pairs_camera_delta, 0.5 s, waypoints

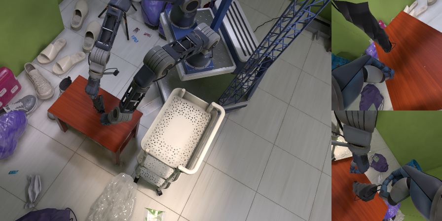R -346 -73 1343, -16 40 90, -34 83 -43, 0, tips 15 29 90, 17 39 91, 5 38 54, -8 36 48. L -300 65 1463, 0 45 89, 96 24 -12, 0, tips 13 -39 104, 21 -42 106, 5 -40 104, -8 -34 54. Camera 1842, 16 -40 -90

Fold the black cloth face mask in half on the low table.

R: position x=-3 y=-2 z=+0 thumb thumb_x=+1 thumb_y=+5 thumb_z=-2 index index_x=+0 index_y=-3 index_z=-2 middle middle_x=+0 middle_y=+0 middle_z=+0 ring ring_x=+0 ring_y=-1 ring_z=+1 | L: grip=+1 thumb thumb_x=+0 thumb_y=-3 thumb_z=-1 index index_x=-1 index_y=+3 index_z=-1 middle middle_x=+0 middle_y=+1 middle_z=-1 ring ring_x=+0 ring_y=+0 ring_z=+0
